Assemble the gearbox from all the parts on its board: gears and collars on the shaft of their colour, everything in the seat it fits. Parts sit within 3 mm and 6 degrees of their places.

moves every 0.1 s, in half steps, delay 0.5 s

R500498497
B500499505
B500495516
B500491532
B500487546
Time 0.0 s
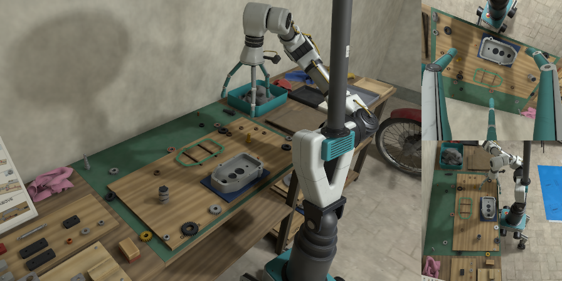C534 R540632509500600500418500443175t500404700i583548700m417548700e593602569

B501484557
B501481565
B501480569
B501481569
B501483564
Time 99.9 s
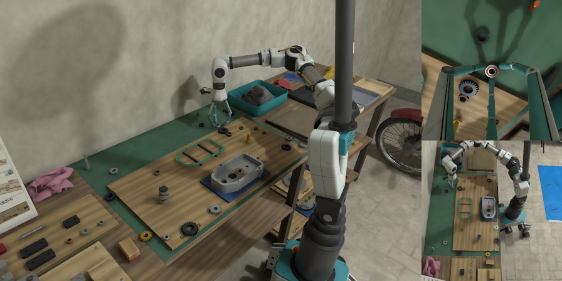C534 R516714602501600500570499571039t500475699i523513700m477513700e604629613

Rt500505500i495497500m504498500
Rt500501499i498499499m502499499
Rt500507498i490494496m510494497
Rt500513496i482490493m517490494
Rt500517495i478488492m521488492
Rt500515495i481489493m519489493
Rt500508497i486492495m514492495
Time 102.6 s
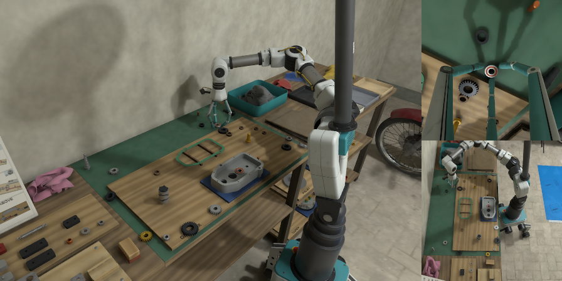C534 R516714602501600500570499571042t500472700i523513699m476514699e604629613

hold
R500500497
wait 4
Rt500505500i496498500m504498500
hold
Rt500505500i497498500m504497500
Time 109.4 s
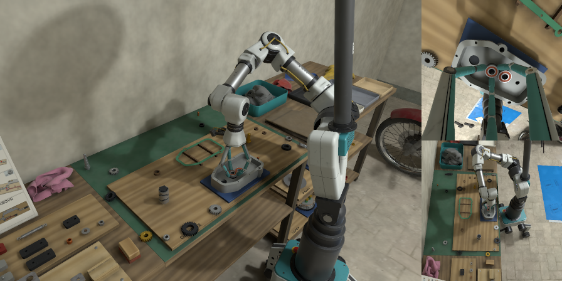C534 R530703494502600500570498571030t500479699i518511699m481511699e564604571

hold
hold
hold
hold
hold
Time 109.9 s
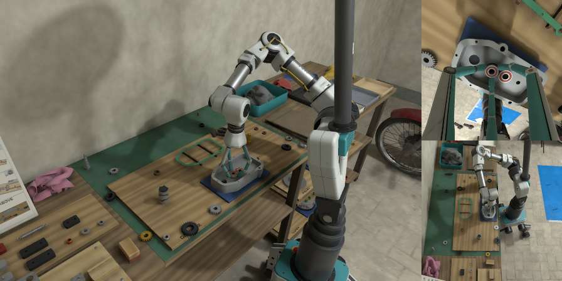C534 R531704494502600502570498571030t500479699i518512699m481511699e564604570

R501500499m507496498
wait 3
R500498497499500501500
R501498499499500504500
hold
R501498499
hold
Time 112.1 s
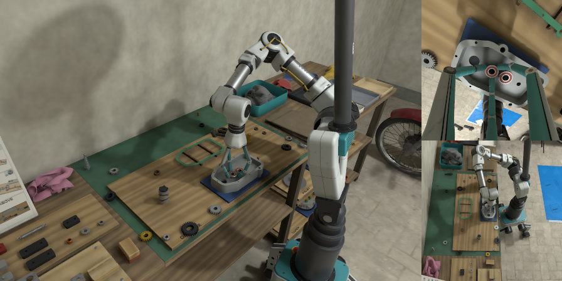C534 R530704494500600501570499571030t500479699i519511699m481512699e564604571

hold
R500500497
R500502497
hold
R501502499t500505499i490495497m509495498
R501502499t500506499i489495497m510494497
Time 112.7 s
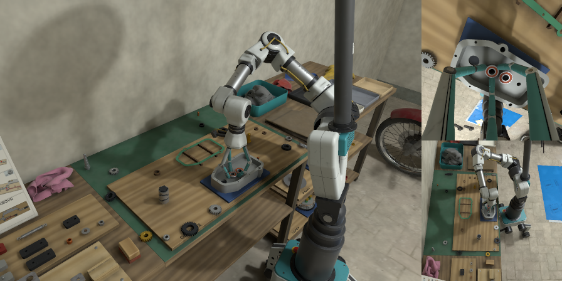C534 R531705494500600501570499571030t500479699i519511699m481512699e564604571

Ri489494497m511494497
R500504497
hold
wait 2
R501502499
hold
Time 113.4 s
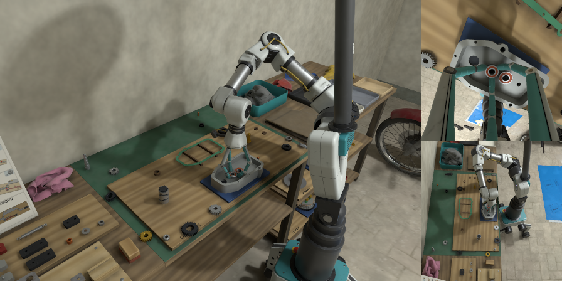C534 R531705494500600501570500571030t500479699i519511699m481512699e564604571

R501500499
hold
R501500499
hold
R503500500
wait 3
R500502500
hold
hold
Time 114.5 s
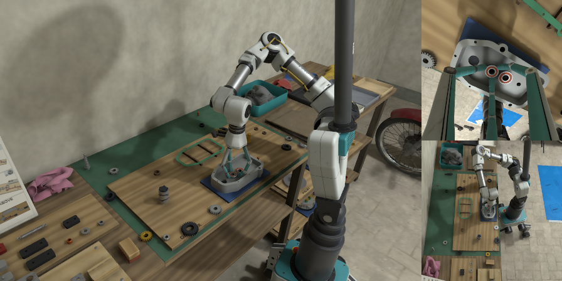C534 R531705494500600501570500571030t500479699i518511699m481512699e564604571

hold
Rt500503499i494498498m505497499
R501500499t500499500i500500501m501500500
Ri501500500m499501500
Rt500499500i502501500m499501500
Rt500498500m498501500
Rt500497500i502502500m498502500
Rt500492500i507504500m493504500
R500500497t500491500i508504500m492504500
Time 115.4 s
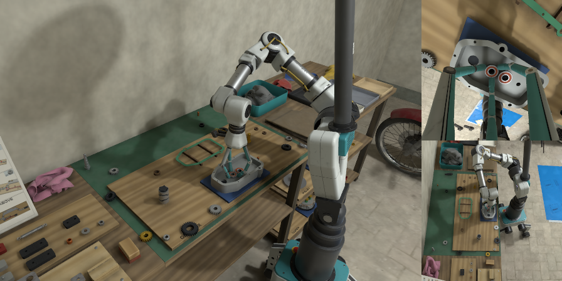C534 R531705495500600501570500571032t500478699i519511699m481512699e565604572

Rt500492501i507504501m492504501
Rt500495501i504502501
Rt500501500i498499500m502499500
R500500497500498500500t500507498i491495498m509495498
R500496497500496500500t500510498i488493497m512493497
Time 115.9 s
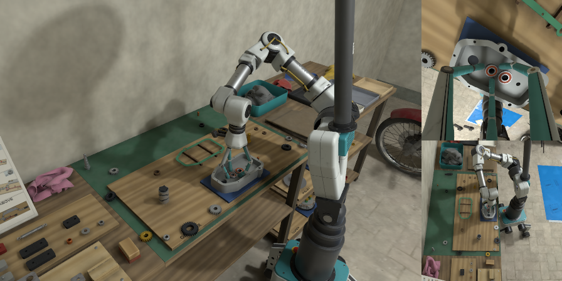C534 R531705495500600501570500571044t500472699i524514699m476515699e565604572

R500490497500494500500t500508499i491495498m509494498
R501484499500492500500t500497502i505503502m496502502
R501484499500492500500m493504503
R501486496500492500500t500502501i499499502m501500502
R500488494500494500500t500511500i490494500m509495500
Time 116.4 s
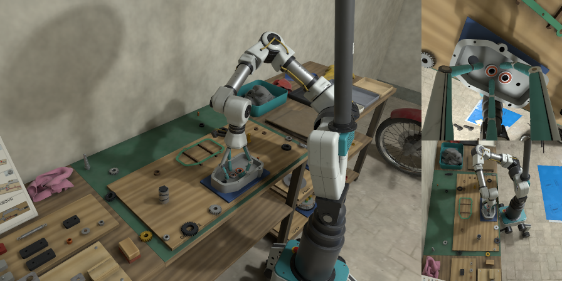C534 R531705495500600501570499571040t500473698i522513698m477513698e564604572

Rt500503500i499499500m501499500
R501496496500498500500t500505498i494497498m506496498
Rt500503500i498499500m502499500
Rm503498501
Rt500498501i501501501m498501501
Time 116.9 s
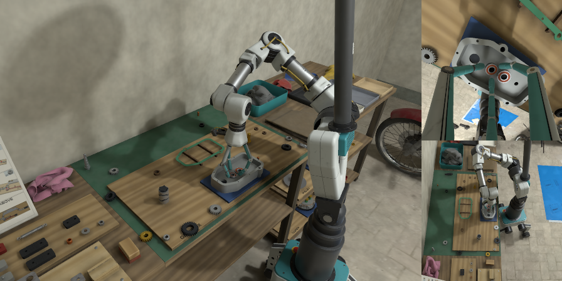C534 R531702494500600500566500575035t500476700i521512700m480512699e565604572

Rt500504499i494497499m506497499
Rt500502500i498499500m502499500
Rt500504499i496498499m505497499
Rt500499501i502501501m499501501
hold
hold
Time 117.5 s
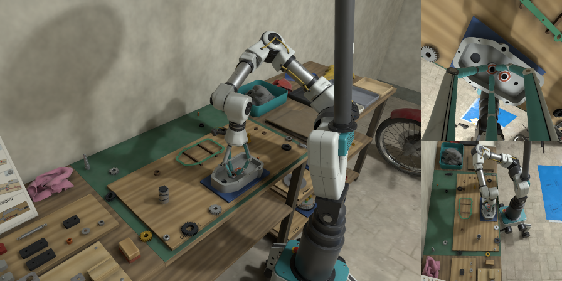C534 R531702494500600500565500576022t500482700i515509699m485509700e565604572

hold
Rm499500500
R500500497
R500502497
R500504497
R501506499
R501508499
R501506499
R501506499
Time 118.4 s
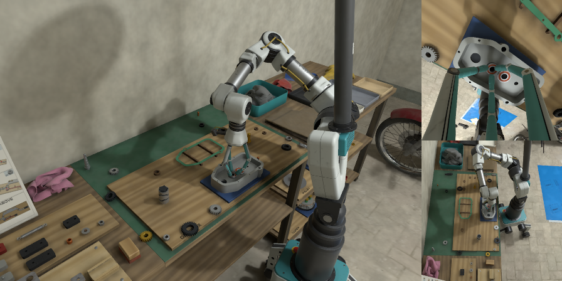C534 R531702494500600500565500576018t500484700i513508700m487508700e565604572

R501504499
R501506499
hold
R503506497
Rm500501500
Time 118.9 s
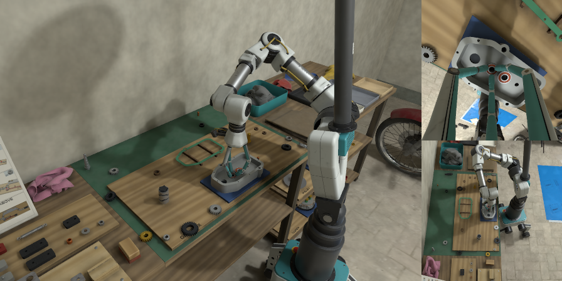C534 R531704494500600500565500576018t500484700i513508700m487508700e565604572

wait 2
R501496496t500501499
R501484496t500500499m499501500
R501462496m499501501e513484504
R500440497t500499500i501501500m499501500e521476507
R500422506m499500500e530470513
R499420521t500498501i502501500m498501500e535476524
R497436548500502500500e544488544
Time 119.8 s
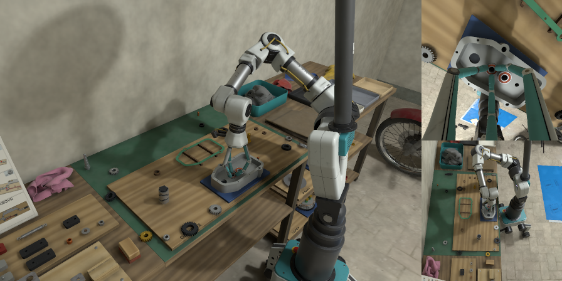C534 R531704494500600500565500576018t500484700i514507699m487507699e564605572

R499462575t500497500i502501500m498501500e550502561
R500480596e555514575
R497486607500504500500m499501500e561518578
R500486607t500498500i502501500m498501500e564520575
R499488609501504499500t500498500m498501500e564522569
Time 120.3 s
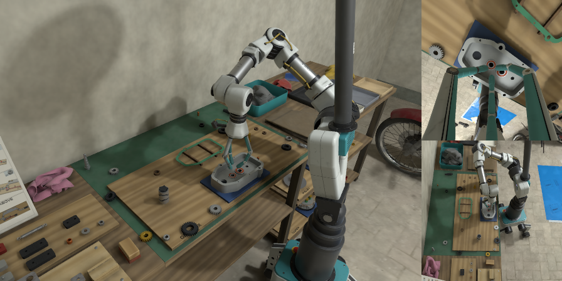C534 R531692495500600500565500576021t500483699i515509700m485509699e569600574

R499492609e564524564
R499496609t500499500i501501500m499501500e564526561
R500502610t500499500e562532559
R502508612t500499500i501501500m499501500e562534556
R500510610t500499500e559534551
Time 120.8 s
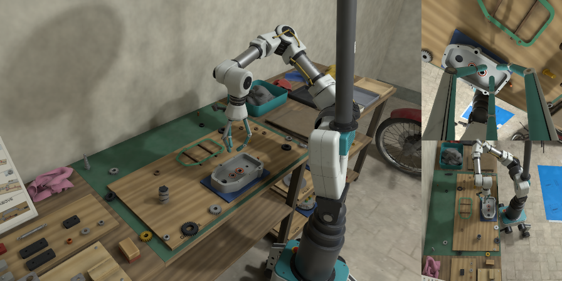C534 R531687515499600500567501575027t500480699i517510700m483510700e581601588

R499508609t500499500i501500500m499500500e558532544
R497506607m499500500e555530538
R500506607t500499500i501500500
R504504609
R509506607t500499500i501501500m499501500
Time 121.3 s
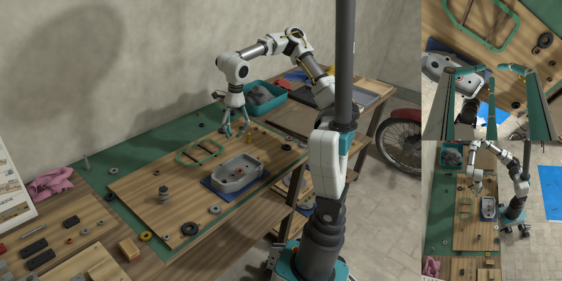C534 R530686539500600500567500574032t500478699i519511700m481511700e595607601

R504508609
R502510609t500499500i501501500m499501500e542528523
R500508610e538522518
R499506612t500499500i501501500m499500500
R500506610
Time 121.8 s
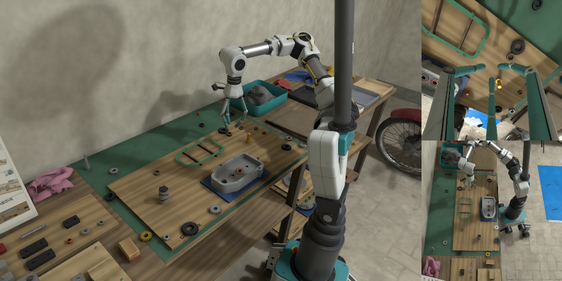C534 R530688563500600500567500574034t500476700i520512700m480512700e607613609

R500510610t500499500m499500500
R499508609
R500506605t500499500i501500500m499501500
R499504603
R497504605t500499500m499501500e501512504
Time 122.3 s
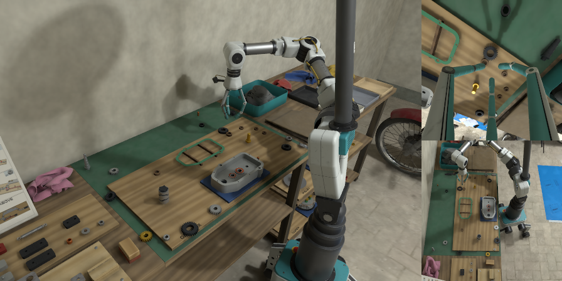C534 R531690587500600500567500574037t500475700i522513700m478513700e616618614

R499506606e497512503
R500510605e492514503
R500524599e487520504
R502538589
R503550568
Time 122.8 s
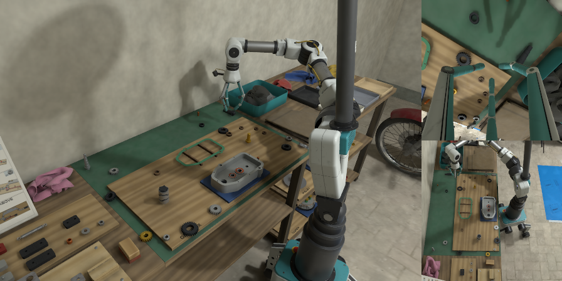C534 R531693610500600500567500574040t500473700i523513700m477513700e620623616

R503552548
R504546527
R503538514
R501528504
R501520501
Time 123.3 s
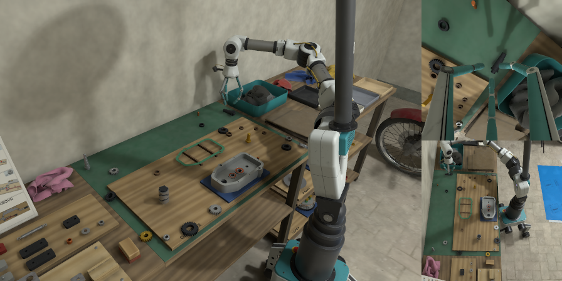C534 R531696631500600499567500574041t500473700i523513700m477514700e619626617

R500512497
R501506496
R501502496
hold
hold
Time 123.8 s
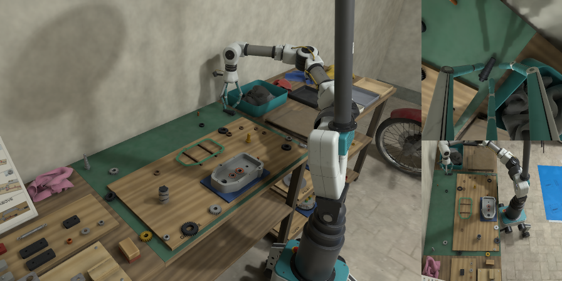C534 R531707640500600500567500574041t500473700i523513700m477514700e618631618

R500500497
R500502497
R499506499
R499508499
R497508497
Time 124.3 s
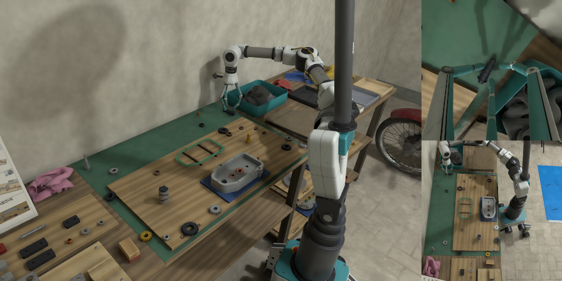C534 R531709640500600500567500574041t500473700i523513700m477514700e618631618

R497508497
R499508499
R499508499
R501508499
R500508497
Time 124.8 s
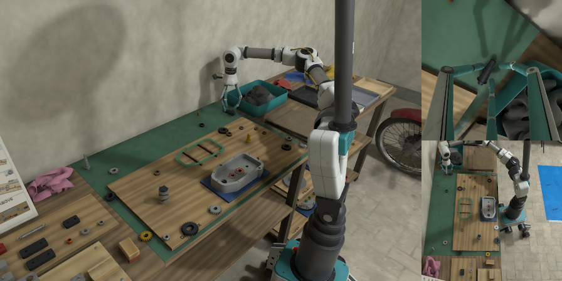C534 R531710640500600500567500574041t500473700i523513700m477514700e618632618

R503506497
R503506497
hold
hold
hold
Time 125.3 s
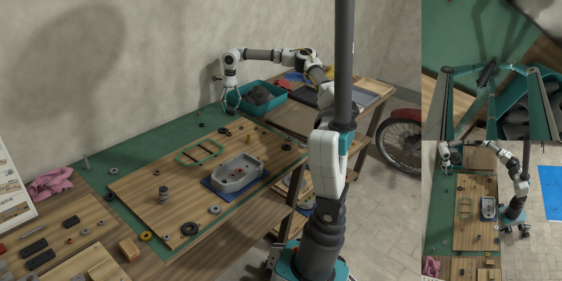C534 R530713640500600500567500574041t500473700i523513700m477514700e617633618

hold
hold
R500496497
hold
hold
R499494496
R497494497t500501500m501499500
R496492496
R497492494
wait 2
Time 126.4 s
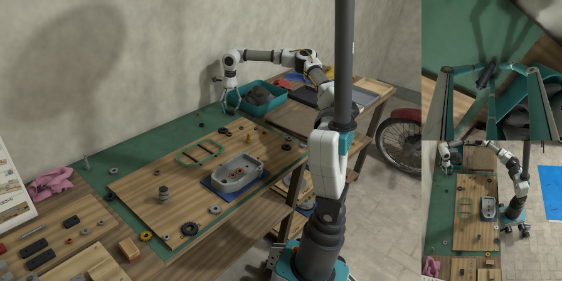C534 R530714640500600500567500574041t500473700i523513700m477514700e617634618

hold
hold
hold
Rt500505500i494497500m505497500
hold
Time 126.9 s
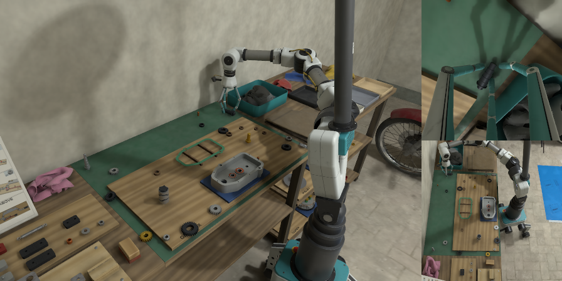C534 R530713640500600500567500574040t500474700i523513700m477513700e617633618

Rt500505500i494497500m505497500
Rt500501500i494497500m499500500
Ri495497500
Ri495496500
Ri494496500
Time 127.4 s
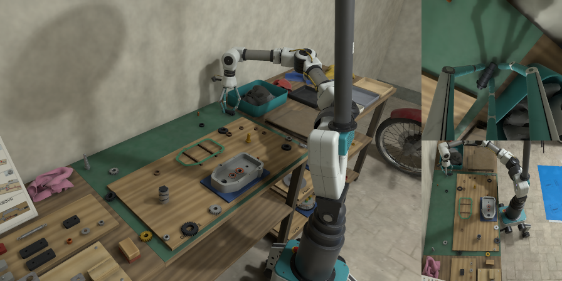C534 R530713640500600500567500574033t500477700i520511700m480512700e617633618

Ri494496499
Ri494496499
Ri494495499
hold
Rt500504499i497497498m504498499
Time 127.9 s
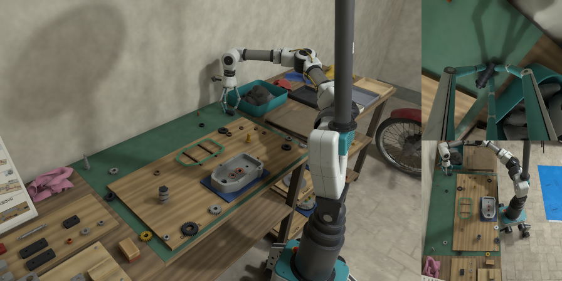C534 R530713640500600500567500574026t500478700i512507700m480511700e617633618

Rt500509498i492494496m509495497
Rt500509497i491493495m510495497
R501494496t500509498i491492496m507496498
R503490497t500508498i493490496m502497499
R504486496m500497500
